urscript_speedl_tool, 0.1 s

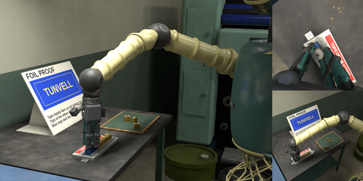R -154 477 1251, 0 100 -1, -38 1 93, 27. Base. Camera 536, 1 22 98, 100 -2 0

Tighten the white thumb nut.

speedl(in_tool([0.000, 0.000, 0.000, -0.03, 0.06, 2.03]), a=5)
rq_move(215)
set_base([0.000, 0.000, 0.00])
